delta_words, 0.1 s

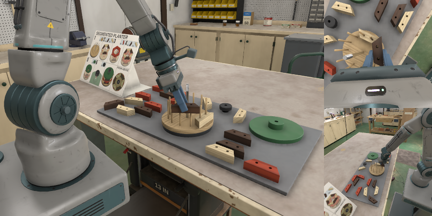R 58 312 710, 38 92 -8, -18 0 -98, 27. Base. Camera 426, -1 41 91, 100 4 0

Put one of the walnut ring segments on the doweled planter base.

R down 27 tipaway 0 close 9 B500500500
